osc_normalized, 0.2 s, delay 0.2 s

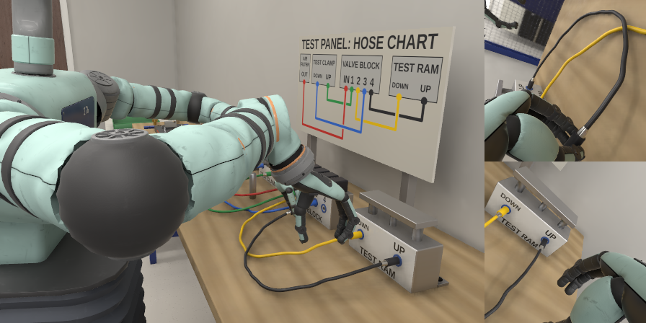R 505 -192 134, 0 -1 -100, 100 1 0, 44, tips 13 11 104, 20 68 105, 6 68 105. L 530 99 55, 32 9 -94, -27 96 0, 8, tips 13 -28 104, 19 -49 105, 5 -49 105. Base. Camera 334 -733 411, 9 96 -27, 100 -9 0

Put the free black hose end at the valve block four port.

[0.000, 0.000, 0.000, 0.000, 0.000, 0.000, -0.09, 0.000, 0.000, 0.000, 0.000, 0.000, 0.000, 0.000, 0.000, 0.000, 0.000, 0.000, 0.000, 0.000, 0.000, 0.000, 1.00, 0.000, 0.000, 0.000, 0.000, 0.000, 0.000, 0.000, 0.000, 0.000, 0.000, 0.000, 0.000]
